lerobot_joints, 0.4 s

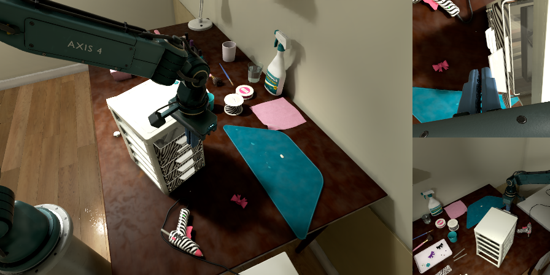R joints 42 23 104 -10 55 -14, 343 -262 1005, 4 10 -99, 34 93 10, 4. Camera 3 -464 1463, 60 28 -75, 39 -92 -4
{"j1.pos": 41.5, "j2.pos": 23.2, "j3.pos": 103.6, "j4.pos": -9.7, "j5.pos": 54.8, "j6.pos": -13.7, "grip.pos": 3}

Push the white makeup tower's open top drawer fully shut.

{"j1.pos": 39.6, "j2.pos": 22.7, "j3.pos": 104.5, "j4.pos": -10.0, "j5.pos": 54.3, "j6.pos": -11.6, "grip.pos": 6}
